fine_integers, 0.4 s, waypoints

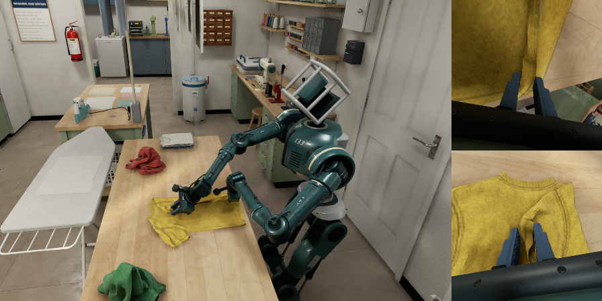R 659 16 910, 60 -33 -73, 0 -91 42, 22. L 387 -54 908, 0 -57 -82, 1 -82 57, 22. Base. Camera 639 1154 1790, -16 -88 -46, -99 17 2
65907,1582,90968,25875,1923,8604,2203,38684,-5360,90822,25293,112,6,2177,0,0,0

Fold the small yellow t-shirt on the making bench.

63748,2243,94886,26912,1558,8173,2203,38884,-2592,94445,25322,117,3,2177,1,17,0
